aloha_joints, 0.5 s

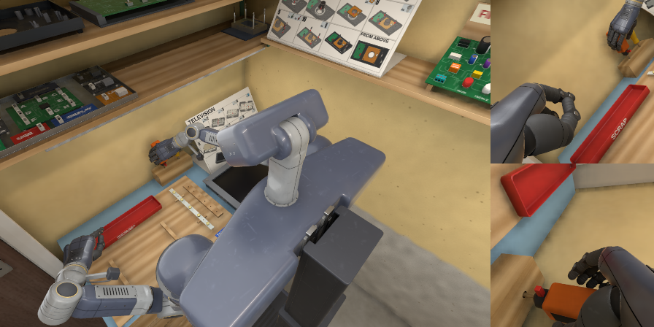R joints 18 62 -57 50 75 -46 -92, 727 -67 975, 68 -1 -73, 2 100 0, 59, tips 15 11 124, 21 84 125, 4 86 125, -12 86 122, -27 87 110. L joints 27 26 27 112 55 -109 -50, 438 334 1062, 38 -21 -90, -79 43 -44, 0, tips 33 -78 95, 28 -106 124, 5 -40 64, -10 -37 59, -22 -38 55. Torso joints 635. Base. Camera -147 290 1828, 49 -50 -72, -72 -70 -1
[0.479, 0.451, 0.469, 1.951, 0.958, -1.911, -0.869, 0.00, 0.033, -0.078, 0.095, 0.028, -0.106, 0.124, 0.005, -0.040, 0.064, -0.010, -0.037, 0.059, -0.022, -0.038, 0.055, 0.311, 1.076, -0.987, 0.881, 1.312, -0.798, -1.611, 0.61, 0.015, 0.011, 0.124, 0.021, 0.084, 0.125, 0.004, 0.086, 0.125, -0.012, 0.086, 0.122, -0.027, 0.087, 0.110, 0.635, 0.000, 0.000, 0.000]

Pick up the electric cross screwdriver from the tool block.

[0.479, 0.451, 0.469, 1.951, 0.959, -1.911, -0.868, 0.00, 0.033, -0.078, 0.095, 0.029, -0.111, 0.121, 0.005, -0.040, 0.065, -0.010, -0.037, 0.059, -0.022, -0.037, 0.055, 0.275, 1.080, -0.968, 0.802, 1.337, -0.775, -1.664, 0.62, 0.015, 0.011, 0.124, 0.021, 0.083, 0.125, 0.004, 0.083, 0.125, -0.012, 0.083, 0.122, -0.028, 0.087, 0.109, 0.635, 0.000, 0.000, 0.000]
